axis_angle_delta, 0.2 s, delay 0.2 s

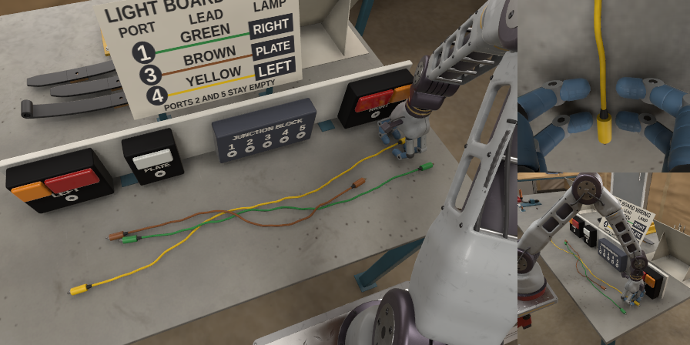R 706 -302 -2, 0 -2 -100, 99 13 0, 22, tips 18 -19 130, 18 19 130, -18 19 130, -18 -19 130. Base. Camera 332 238 739, 48 -19 -86, -33 -94 2

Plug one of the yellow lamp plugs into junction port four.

position: 0.0 0.0 -0.1; gripper: 1.2; thumb: 0.0 0.6 0.0; index: 0.0 -0.4 0.0; middle: 0.0 -0.5 0.0; ring: 0.0 0.5 0.0
base: 0.0 0.0 0.0
